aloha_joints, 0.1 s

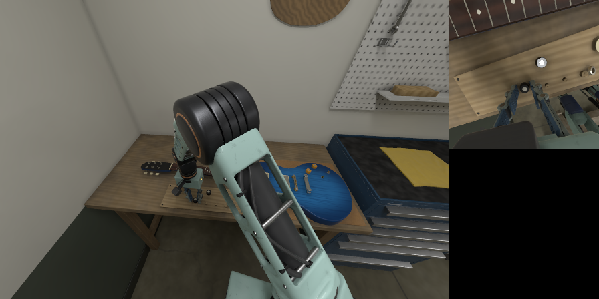R joints -56 41 -7 101 7 38 40, 345 391 32, 0 0 -100, 10 -99 0, 32. Torso joints 424. Base. Head 15 42. Camera 1 157 687, 72 19 -67, 26 -97 0
[-0.983, 0.720, -0.118, 1.770, 0.125, 0.662, 0.693, 0.24, 0.424, 0.000, 0.000, 0.000, 0.262, 0.733]

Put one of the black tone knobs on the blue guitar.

[-0.983, 0.722, -0.117, 1.769, 0.126, 0.661, 0.693, 0.10, 0.424, 0.000, 0.000, 0.000, 0.261, 0.733]
